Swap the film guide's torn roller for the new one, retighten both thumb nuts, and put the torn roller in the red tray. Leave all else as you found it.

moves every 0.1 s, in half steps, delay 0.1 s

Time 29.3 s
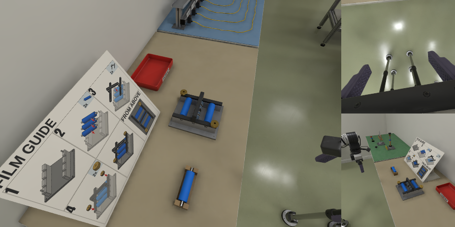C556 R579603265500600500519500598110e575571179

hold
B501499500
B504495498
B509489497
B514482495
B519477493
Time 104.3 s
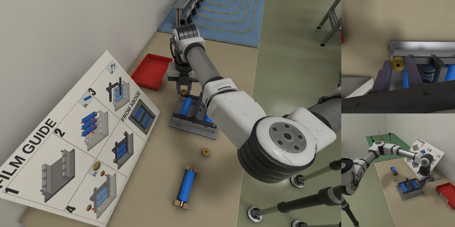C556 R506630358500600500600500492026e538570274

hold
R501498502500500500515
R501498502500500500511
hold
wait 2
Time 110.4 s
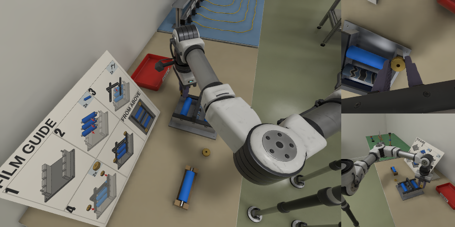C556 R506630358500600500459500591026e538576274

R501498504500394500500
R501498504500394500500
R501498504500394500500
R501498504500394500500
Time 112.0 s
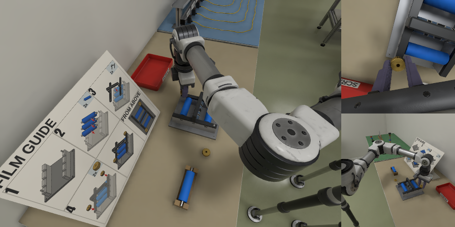C556 R506630358500600500527500404026e538568274

R500498503500394500500e501488502
R500498503500394500500
R500498503500394500500
R500498503500404500500
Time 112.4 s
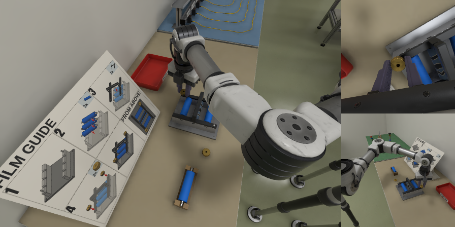C556 R506630358500600500585500448026e539566274

R500498503500424500500
R500498503500452500500
R500498503500478500500
hold
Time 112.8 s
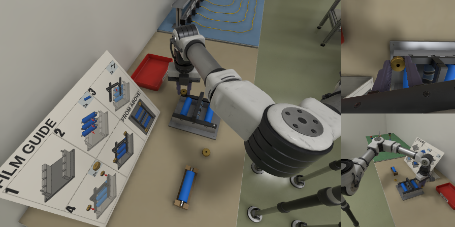C556 R506630358500600500600500492026e539563274

hold
R500498503500502500514
R500498503500502500511
hold
hold
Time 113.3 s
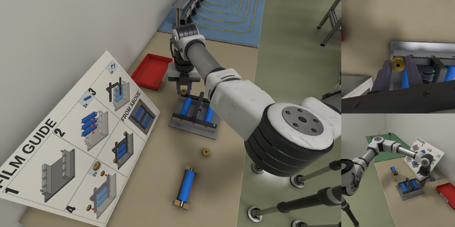C556 R506630358500600500600500493034e539562275

R500500500500504500500
R500500500500520500500
R500500500500544500500e499514496
R500500500500572500500
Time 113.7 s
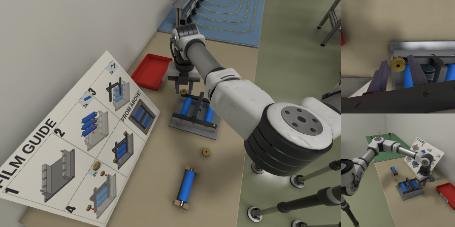C556 R506630358500600500599500484036e539563275

R500500500500592500500
R500500500500604500500
R500500500500606500500
R500500500500606500500
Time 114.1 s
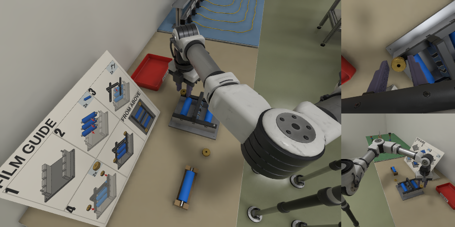C556 R506630358500600500569500427036e539566274

R500500500500606500500
R500502500500606500500
R500502500500606500500e497520500
R500500500500606500500
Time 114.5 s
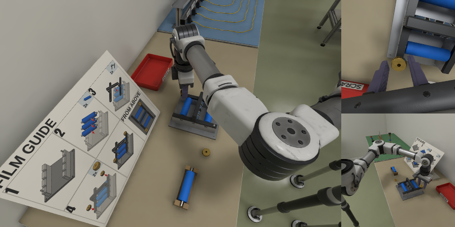C556 R506630358500600500501500400036e538568274

R500500500500608500500
R500500500500608500500
R500502500500606500500
R499502498500606500500
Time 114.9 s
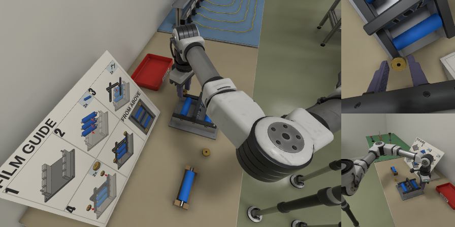C556 R506630358500600500432500427036e538571274

R500500500500606500500
R500500500500606500500
R500500500500606500500
R499502498500606500500
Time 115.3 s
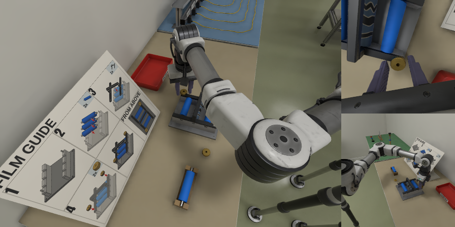C556 R506630358500600500400500492036e538573274

R500500500500606500500e500514497
R500500500500606500500
R500500500500606500500
R500502500499606498500
